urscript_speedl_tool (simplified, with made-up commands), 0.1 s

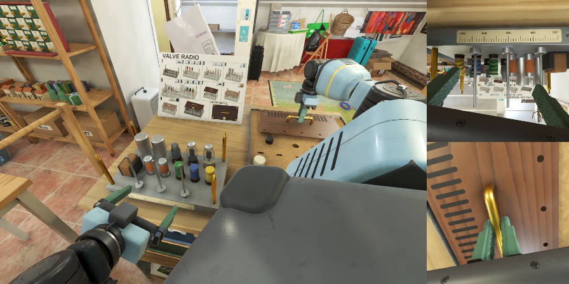R 380 420 664, 0 100 0, -17 0 -99, 11. L -146 365 224, 21 45 87, -92 -20 33, 110. Base. Head -55 40. Camera 1320, 0 64 77, 100 0 0

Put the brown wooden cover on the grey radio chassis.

right: speedl(in_tool([0.002, 0.001, -0.014, 0.00, 0.00, 0.00]), a=5)
right: rq_move(255)
left: speedl(in_tool([0.000, 0.000, 0.000, 0.00, 0.00, 0.00]), a=5)
left: rq_move(0)
set_base([0.000, 0.000, 0.00])
set_head([0.00, 0.00])
